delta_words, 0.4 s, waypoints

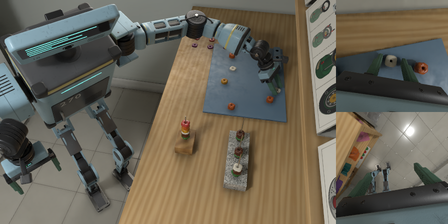R -421 812 453, 0 100 0, -78 0 -62, 110. L 459 1030 1009, 46 82 -34, -58 0 -81, 48. Base. Camera 1055, -3 76 65, 100 4 0

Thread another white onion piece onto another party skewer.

R right 0 L right 0 ccw 1 close 24 B500500500
